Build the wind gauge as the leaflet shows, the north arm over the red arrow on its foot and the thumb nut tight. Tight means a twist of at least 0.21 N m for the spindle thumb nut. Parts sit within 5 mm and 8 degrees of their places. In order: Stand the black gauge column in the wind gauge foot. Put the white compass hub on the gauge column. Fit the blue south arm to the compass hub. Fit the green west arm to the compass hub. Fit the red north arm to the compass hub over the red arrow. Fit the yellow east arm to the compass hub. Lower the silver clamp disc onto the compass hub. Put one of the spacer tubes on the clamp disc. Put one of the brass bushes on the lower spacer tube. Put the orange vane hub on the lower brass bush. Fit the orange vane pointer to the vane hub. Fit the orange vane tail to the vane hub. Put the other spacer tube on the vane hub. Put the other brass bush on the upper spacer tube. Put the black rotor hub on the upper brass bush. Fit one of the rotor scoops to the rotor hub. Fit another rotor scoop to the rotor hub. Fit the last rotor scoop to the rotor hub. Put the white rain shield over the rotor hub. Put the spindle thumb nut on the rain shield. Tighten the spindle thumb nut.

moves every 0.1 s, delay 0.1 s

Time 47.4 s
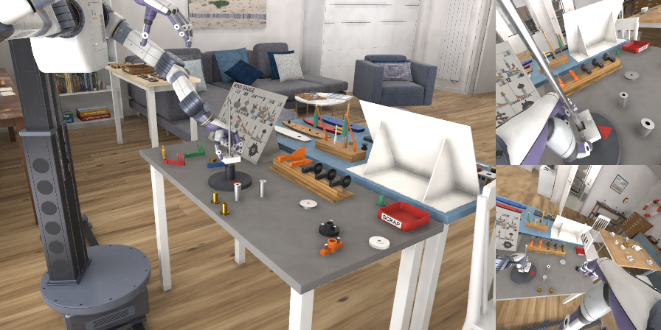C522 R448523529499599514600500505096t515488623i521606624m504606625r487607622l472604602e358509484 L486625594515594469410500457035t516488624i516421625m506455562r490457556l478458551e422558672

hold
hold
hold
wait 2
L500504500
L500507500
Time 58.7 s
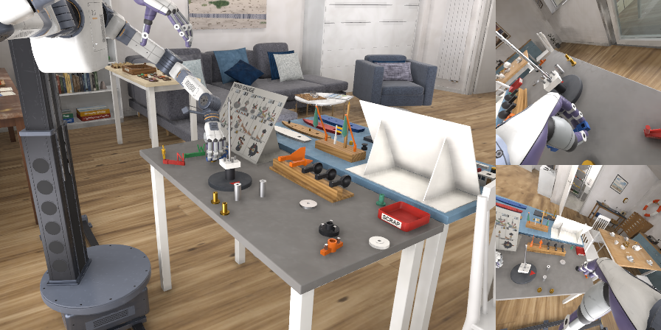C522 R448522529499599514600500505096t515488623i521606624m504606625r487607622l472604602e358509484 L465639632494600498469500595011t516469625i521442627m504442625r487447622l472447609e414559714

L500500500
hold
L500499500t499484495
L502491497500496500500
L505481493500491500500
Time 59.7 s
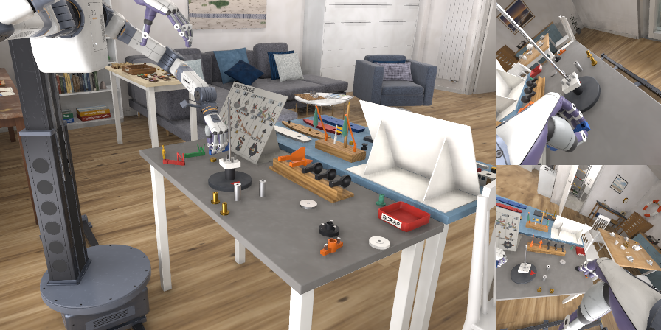C522 R448523529499599514600500505096t515488623i521606624m504606625r487607622l472604602e358509484 L469630626494600496440500580011t515469625i521443626m504442625r487447622l472447609e415557713

L512486479500468499500
L512485478500468499500
L512486478500468499500
L512487479500468499500e501511460
L511488479500468499500e503507456
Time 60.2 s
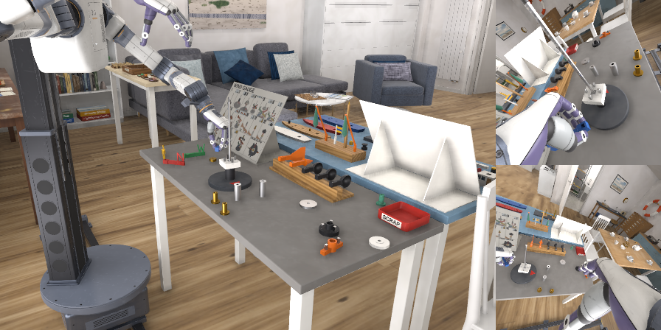C522 R448522529499599514600500505096t515488623i521606624m504606625r487607622l472604602e358509484 L475623614499600493406502535011t515469625i521443626m504442625r487447622l472447609e413567699

L511487479500469499500i499511496m500501500r501505498e503503453
L510488479501469500500e503499449
L510492479501469500500e508491449
L510497480501472500500e512483452
L508505486501481500500e511482466
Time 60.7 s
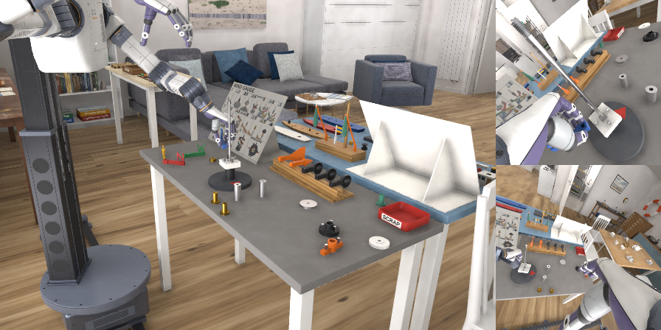C522 R448523529499599514600500505096t515488623i521606624m504606625r487607622l472604602e358509484 L481617604504600493402503480011t515469625i521443626m504442625r487447622l472447609e415567676

L504513493500490500500e507487481
L500514499500496500500e503494494
hold
hold
L500500500
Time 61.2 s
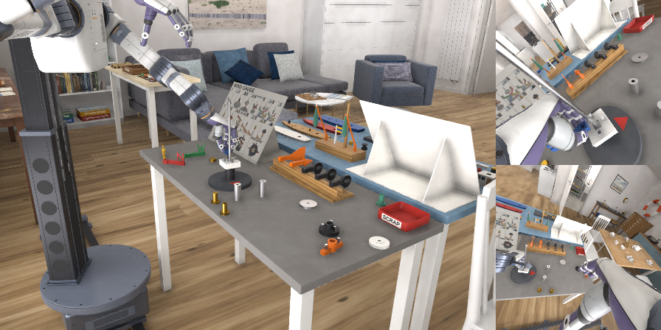C522 R448523529499599514600500505096t515488623i521606624m504606625r487607622l472604602e358509484 L483621600506600495407503462011t515469625i521443626m504442625r487447622l472447609e418562666

hold
hold
hold
L500500501499501499500
Le503498507
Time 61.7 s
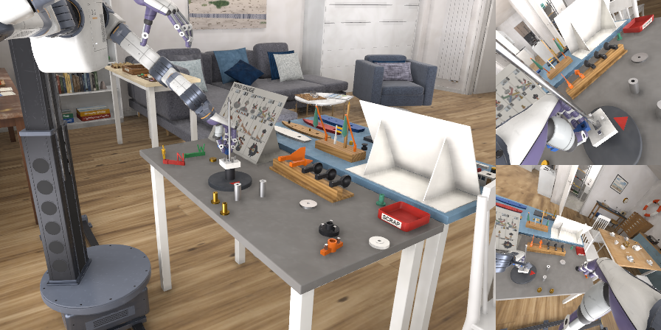C522 R448523529499599514600500505096t515488623i521606624m504606625r487607622l472604602e358509484 L483621600505600495407503463011t515469625i521443626m504442625r487447622l472447609e418562667

L500502501499501499500
L501503501e505495504
L500504500e504494502
L500503500e504494501
hold
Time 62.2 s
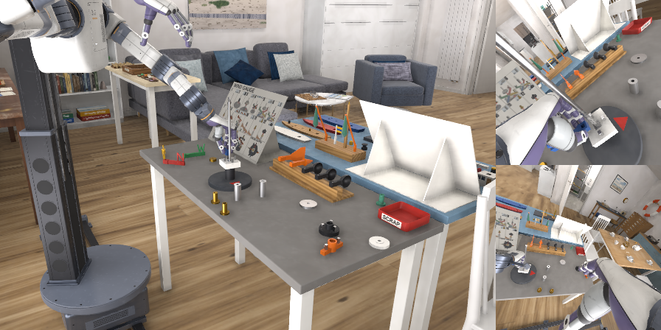C522 R448522529499599514600500505096t515488623i521606624m504606625r487607622l472604602e358509484 L484622600507600493407504464011t515469625i521443626m504442625r487447622l472447609e420561669

Lt498483495m501500500
hold
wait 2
L500503500
L500507500
L500509500
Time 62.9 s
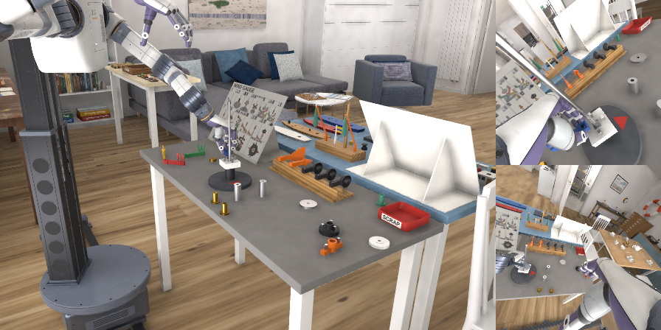C522 R448523529499599514600500505096t515488623i521606624m504606625r487607622l472604602e358509484 L484622600507600493407504464011t515469625i521443626m505442625r487447622l472447609e420560668

L501507500
L500504500
hold
hold
hold
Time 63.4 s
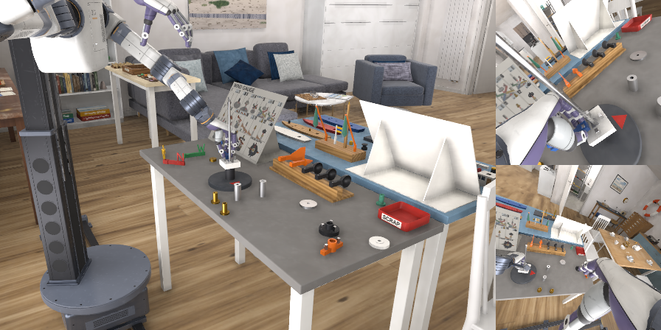C522 R448523529499599514600500505096t515488623i521606624m504606625r487607622l472604602e358509484 L484625600507600493407504464011t515469625i521443626m505442625r487447622l472447609e419561667

Lt499492498i500506498r501503499
Lt499500500i500501500r500501500
Lt500502500i500498500m500498500r500498500l500498500
Lt500504500i500496500m500495500r500495500l500495500
Lt500509499i500486500m500489500r500484499l499486500
Lt500507499i500488499m500492500l500488500
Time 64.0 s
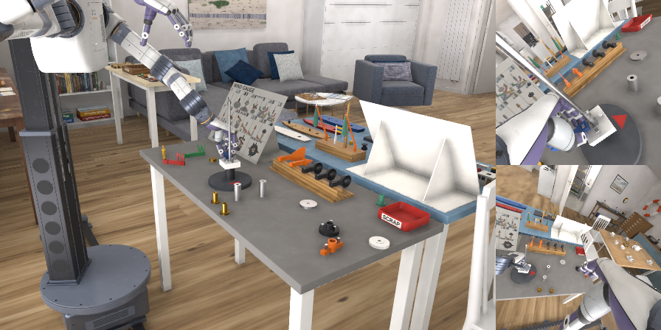C522 R448523529499599514600500505096t515488623i521606624m504606625r487607622l472604602e358509484 L484625600507600493407504464016t515471625i521440626m505440625r487445622l472445609e419561668

Lt500502500i500494499r500491499
Lt500498500m499499500l501494500
L500496500
L500487500i500501500e506493505
L500479503e511487511
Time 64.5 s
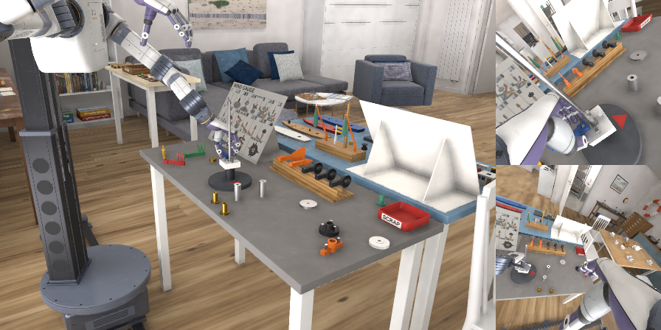C522 R448523529499599514600500505096t515488623i521606624m504606625r487607622l472604602e358509484 L483625600507600493407504464029t515476625i521431626m504432625r487431621l473430610e419561668

L498476507e513486516
L497478509
L496483509
L498489506
L499496503
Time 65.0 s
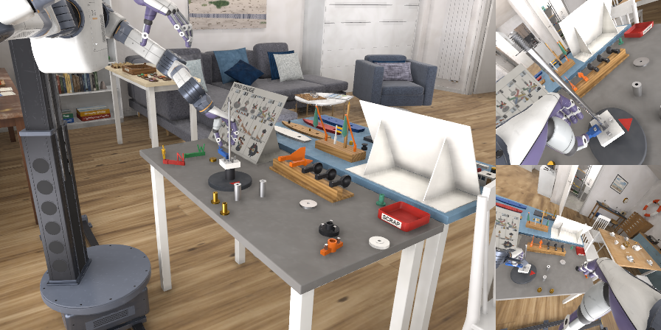C522 R448523529499599514600500505096t515488623i521606624m504606625r487607622l472604602e358509484 L483614604507600493407504464029t515475624i521431626m504432625r487431621l473429610e424556675

hold
hold
hold
hold
Le492510498
L500500499e484521496
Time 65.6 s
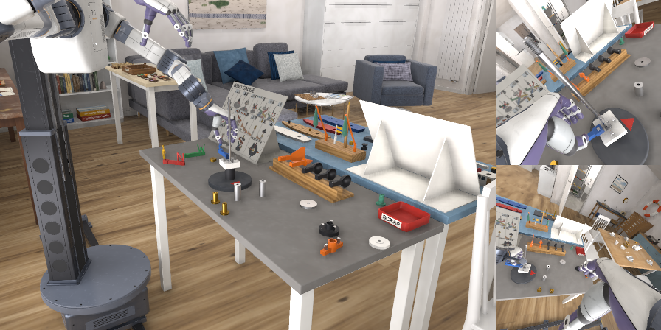C522 R448523529499599514600500505096t515488623i521606624m504606625r487607622l472604602e358509484 L482613604507600493407504464029t515475624i521431626m504432625r487431621l473429610e424556676

Le480525493
Le479525491
Le477524489
Le476522487
Le476519485
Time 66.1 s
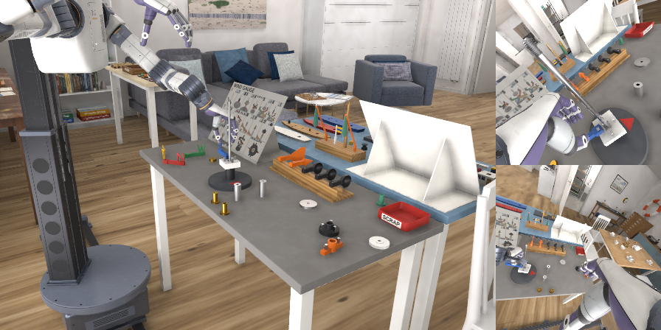C522 R448523529499599514600500505096t515488623i521606624m504606625r487607622l472604602e358509484 L482613604506600493407503464029t515475624i521431626m504432625r487431621l473429610e415567672

Le481514488
hold
L500500501
hold
hold
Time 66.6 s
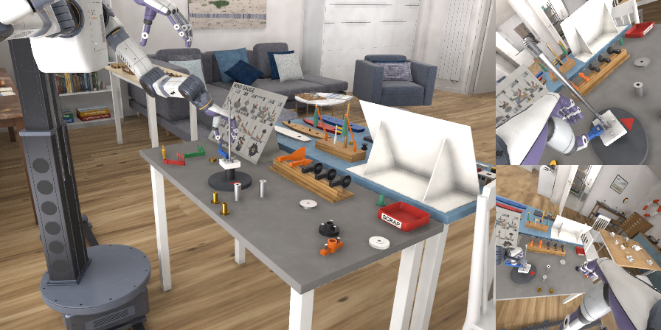C522 R448523529499599514600500505096t515488623i521606624m504606625r487607622l472604602e358509484 L482613604507600493407504464029t515475624i521431626m504432625r487431621l473429610e408573667

hold
L494492508500506500500t500502500i500498500m500497500r501497500l500497500e504500520
L487484517500513501500e505501540
L480480528500521501500t500502500i500498500e500503556
L475481534500526501500r500499500e494504563
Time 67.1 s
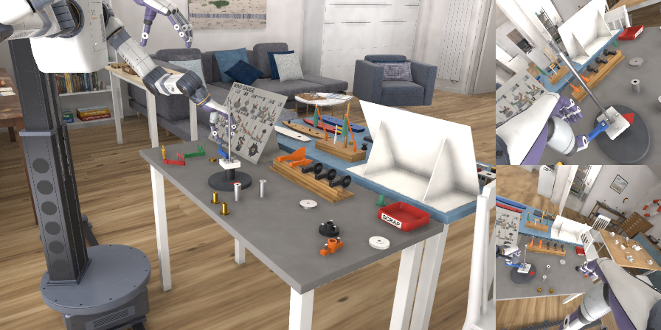C522 R448523529499599514600500505096t515488623i521606624m504606625r487607622l472604602e358509484 L479609608505600493403503475032t515477624i521430626m504429625r488429621l473427610e409573675

L471488538500529501500e486503566
L469498538500529501500e479503564
L470509537500529501500
L470519538501529501500
L471525538501529501500
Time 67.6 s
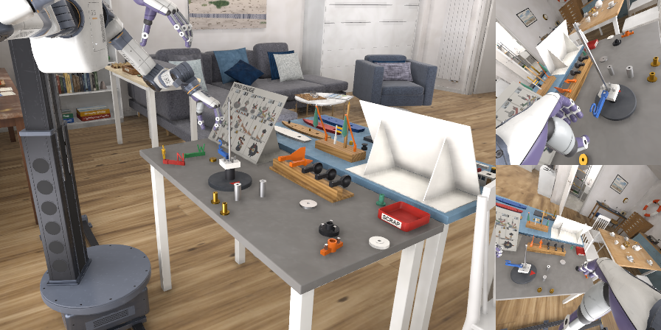C522 R448523529499599514600500505096t515488623i521606624m504606625r487607622l472604602e358509484 L464608627501600492403503525033t515477624i521429626m504429625r488428621l473426610e401574707

L472529537500528502500
L473530536500527501500
L473529535500527501500
L472529536500528501500
L473529536500527501500
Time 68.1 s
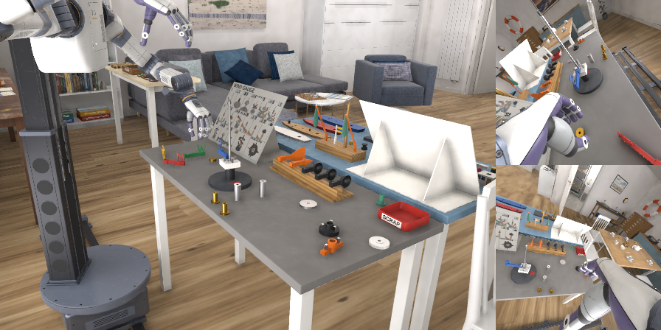C522 R448522529500599514600500505096t515488623i521606624m504606625r487607622l472604602e358509484 L449622646496600494426501568033t515477624i521429626m504429625r488428621l473426610e390566732

L475527533500525500500
L478525531501523500500
L484518524501517500500
L489512515500511501500
L494506507500506501500
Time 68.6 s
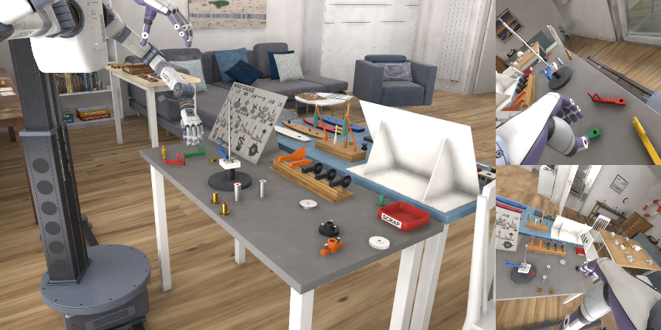C522 R448522529499599514600500505096t515488623i521606624m504606625r487607622l472604602e358509484 L438634661494600497457500590033t515477624i521429626m504429625r488428621l473426610e387555744

hold
hold
hold
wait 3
L501509499
L501519499
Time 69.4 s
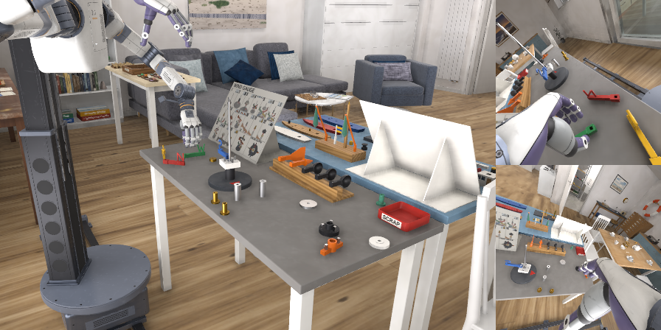C522 R448523529499599514600500505096t515488623i521606624m504606625r487607622l472604602e358509484 L437635662493600498460500592033t515477624i521429626m504429625r488428621l473426610e387554745

L500523499
L500522500
L500517500
L499514500
L500508500e502501498
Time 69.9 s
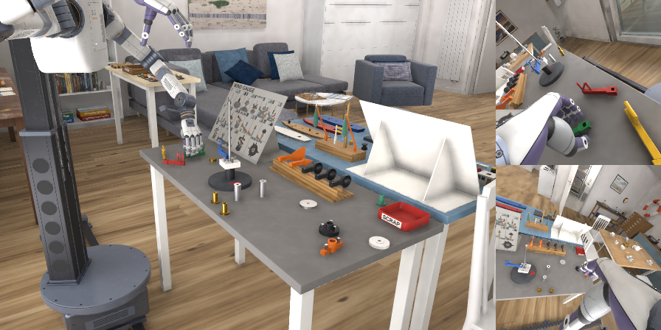C522 R448523529499599514600500505096t515488623i521606624m504606625r487607622l472604602e358509484 L437646662493600498460500592033t515477624i521429626m504429625r488428621l473426610e387558741

L500503500e502499500
L501500500500500499500e501498501
hold
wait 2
Lt500495500i500506500m500505500r500504500l500504500
hold
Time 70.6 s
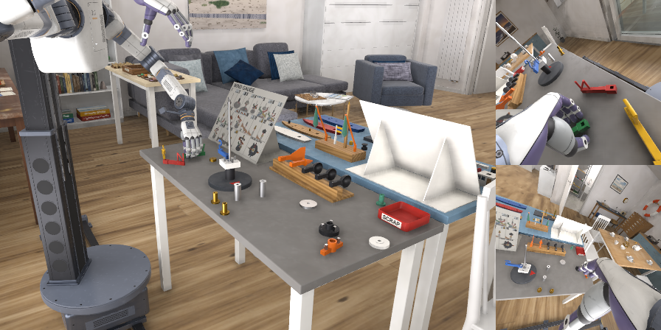C522 R448522529499599514600500505096t515488623i521606624m504606625r487607622l472604602e358509484 L437647661494600497460500592033t515477624i521429626m504429625r488428621l473426610e388559741

Lt500495500i500506500m500505500r500504500l500504500
Lt500495500i500506500m500505500r500504500l500505500
Lt500496500i500506500m500505500r500504500l500505500
Lt500496500i500506500m500505500r500504500l500506500
Lt500496500i500507500m500505500r500504500l500506500
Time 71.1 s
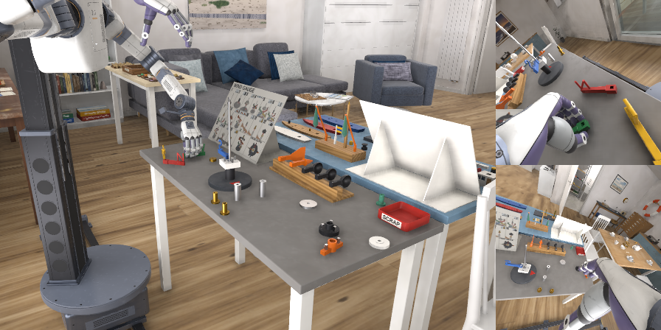C522 R448523529499599514600500505096t515488623i521606624m504606625r487607622l472604602e358509484 L437647661494600497460500592017t515470624i521439626m504437625r488435621l472434610e388559741

Lt500500499i500502500m500505500r500504500l500506500
Lm500506500r500504500l500506500
Lm500506500r500504500l500506500
Lt501496500i499505499m500501500r500510500l500506500
Lt501490498i499507498m500500499
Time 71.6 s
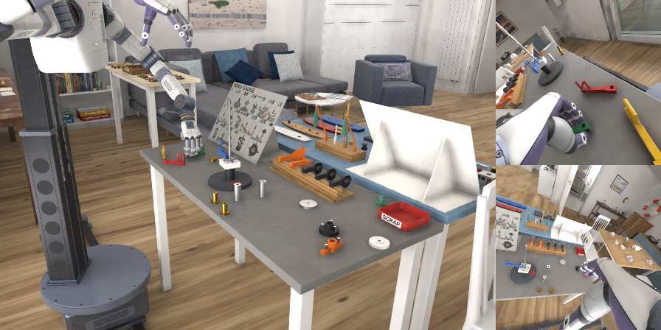C522 R448523529499599514600500505096t515488623i521606624m504606625r487607622l472604602e358509484 L437647661494600497460500592013t515471624i521442626m504444626r488441621l472443610e388559741

Lt501485496i499509497m501501498
L500498500i500508497r500501499
L500491500t500488497i500507498r500501499
L500483500t499489497
L499479500
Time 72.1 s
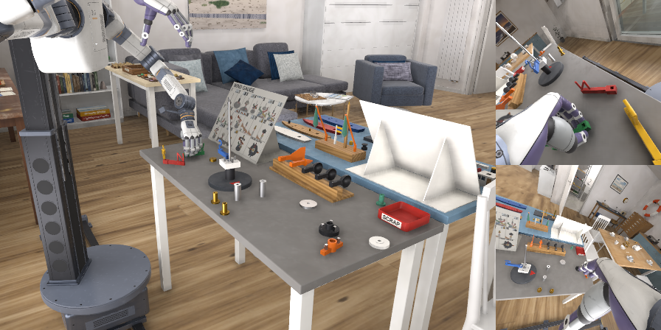C522 R448523529499599514600500505096t515488623i521606624m504606625r487607622l472604602e358509484 L437646662494600497460500592011t516469624i521443626m504444625r487446622l472447610e388558741

L499481500
L500488501
L500496500
hold
hold
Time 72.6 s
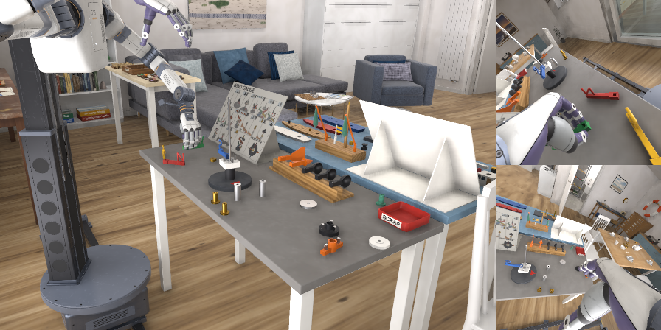C522 R448523529499599514600500505096t515488623i521606624m504606625r487607622l472604602e358509484 L437638662494600497460500592011t515469624i521443626m504444625r487446622l472447610e387555744

L505490496
L514481490
L529479481
L540485474
L546487469500499501500
L546488469
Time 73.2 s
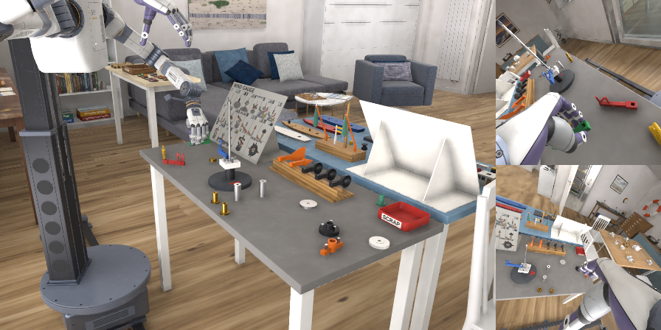C522 R448522529500599514600500505096t515488623i521606624m504606625r487607622l472604602e358509484 L447631655494600497460500592011t515469624i521443626m504444625r487446622l472447610e395555739

L547487470
L546488471t498487496i499509496r501503499
L546488472500499499500t498486496e532496462
L545489472t499485495i499509496e530494460
L545488469i500509497e529493456
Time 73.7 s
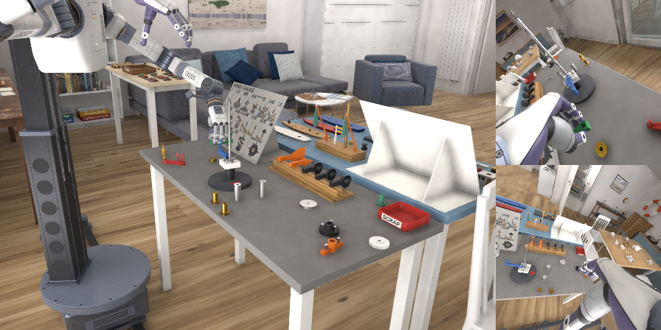C522 R448522529499599514600500505096t515488623i521606624m504606625r487607622l472604602e358509484 L471625639493600497459500591011t515469624i521443626m504444625r488446622l472447610e412556720

L543488465
L536486460t499486496r500504498
L526486455499500498500
L514487448
L505489446500501497500
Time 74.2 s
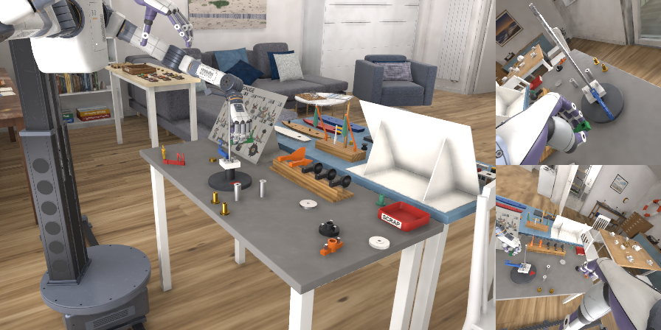C522 R448523529499599514600500505096t515488623i521606624m504606625r487607622l472604602e358509484 L491619620494600496459501591011t515469624i522443626m504443625r487446622l472447610e425553695

L500494447e506491458
L499499452499501498500t499490497i499507498m500501500r501503499e506488460
L500508471t499488497e503491472
L501514488t499487496i499508497e500496482
L501512499t499488497
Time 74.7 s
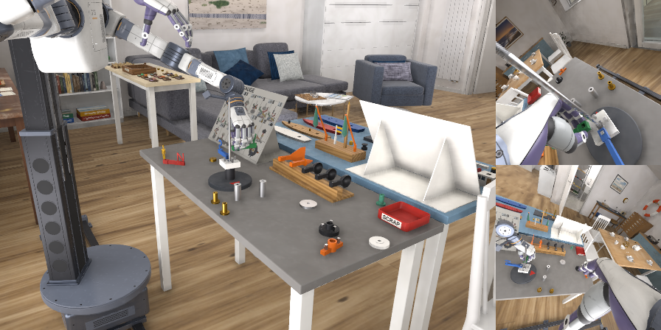C522 R448523529499599514600500505096t515488623i521606624m504606625r487607622l472604602e358509484 L492617596496600496461503592011t515469624i521443626m504443626r487446622l472447610e428548674

Lt499490497i500507497
hold
L499500499500500499500
hold
L500500500
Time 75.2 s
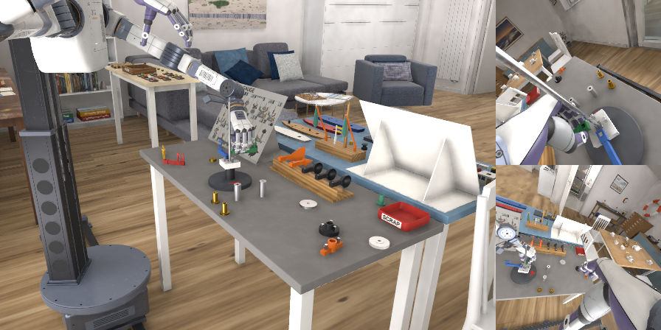C522 R448523529499599514600500505096t515488623i521606624m504606625r487607622l472604602e358509484 L492620596497600495460503592011t515470624i522443625m504443625r488446622l472447610e428548672

hold
hold
hold
L501502501502498500500
L502503503503497500500
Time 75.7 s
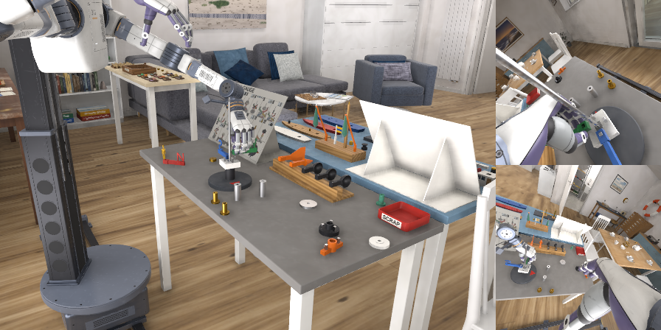C522 R448523529499599514600500505096t515488623i521606624m504606625r487607622l472604602e358509484 L492620596497600496460503592011t515470624i522443625m504443625r488446622l472447610e428548672

hold
hold
hold
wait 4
L499500499501500500500
L499501498502500500500
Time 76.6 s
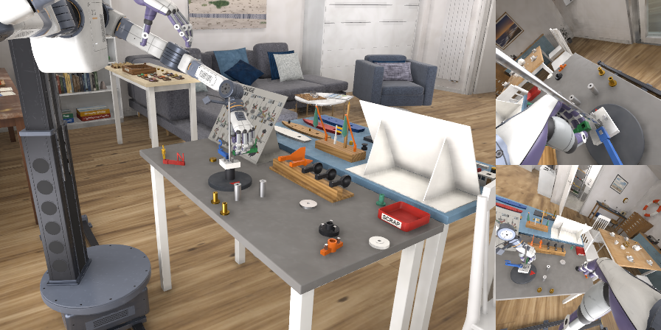C522 R448523529499599514600500505096t515488623i521606624m504606625r487607622l472604602e358509484 L493621597497600498458501591011t515470624i522443625m504443625r488446622l472447610e428548672

Lt500489497i499506499m499500500r500504498
L500502499
L500502500
L500503500
L500503501
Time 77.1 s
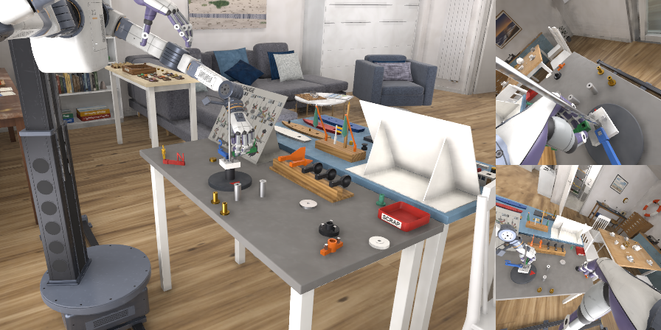C522 R448523529499599514600500505096t515488623i521606624m504606625r487607622l472604602e358509484 L492622596497600500458499591011t515469624i521443626m503443626r487447622l472447610e428548671

L500503501
hold
L500501500
hold
hold
hold
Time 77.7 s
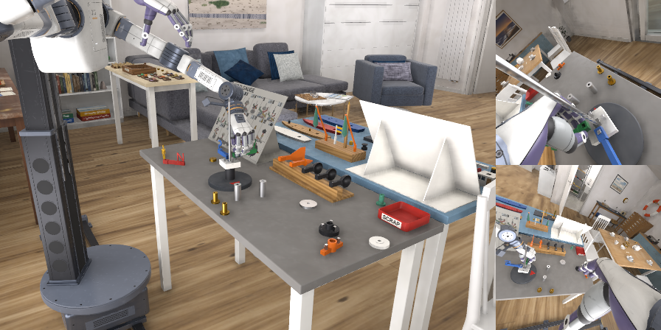C522 R448523529499599514600500505096t515488623i521606624m504606625r487607622l472604602e358509484 L493623597497600500458499591011t515469624i521443626m503443626r487447622l472447610e428548670

L501505500
L501510500
L500508500t498490497i499508497m501502499r501503499
hold
hold
Lt499492498i500505498r500502499
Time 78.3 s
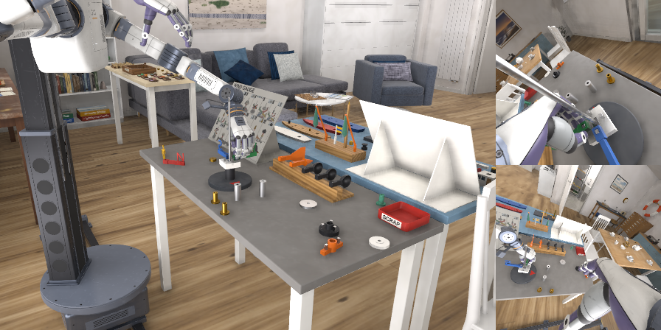C522 R448523529499599514600500505096t515488623i521606624m504606625r487607622l472604602e358509484 L493625596497600500458499591011t514470624i521443626m504444625r487446622l472447610e427549668

Lt500497500i500501500m500501500r500501500
Lt500501500i500499500m500499500r500499500l500499500
Lt500503500i500497500m500496500r500497500l500496500
Lt500505500i500495500m500494500r500495500l500494500
Lt500508499i500487499m500489500r500487500l500484500
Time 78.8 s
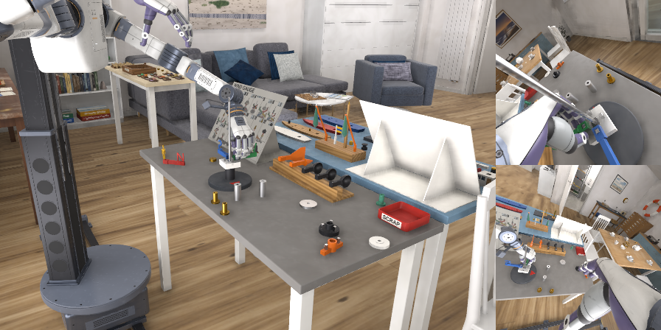C522 R448523529499599514600500505096t515488623i521606624m504606625r487607622l472604602e358509484 L493625597497600500458499591015t515472625i521442626m504442625r487445622l472446610e427549668

Lt500503500i500490499
L500501500t500499500i500494500r500491500
L500499500i500499500l500496499
L500492500i500501500
L500484501
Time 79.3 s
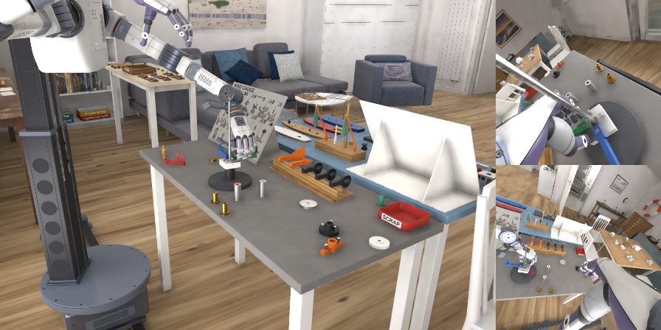C522 R448523529499599514600500505096t515488623i521606624m504606625r487607622l472604602e358509484 L493625597497600500458499591029t515475624i521431626m504432625r487431622l472430609e427549668

L504478502
L508476503
L510479503
L508486503
L504493502
